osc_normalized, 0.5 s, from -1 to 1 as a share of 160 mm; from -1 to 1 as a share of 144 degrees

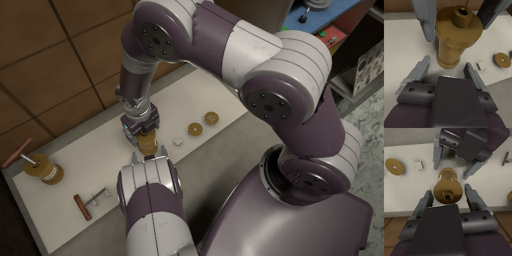R 451 -188 129, -1 0 -100, 25 97 0, 79. L 424 -160 48, 59 -57 -57, -69 -72 0, 86. Base. Camera 185 44 822, 19 -42 -89, -86 -50 5

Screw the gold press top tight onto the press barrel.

[-0.002, 0.002, -0.007, 0.000, -0.002, -0.029, -0.20, 0.000, 0.000, 0.000, 0.000, 0.000, 0.000, -0.83, 0.000, 0.000, 0.000]
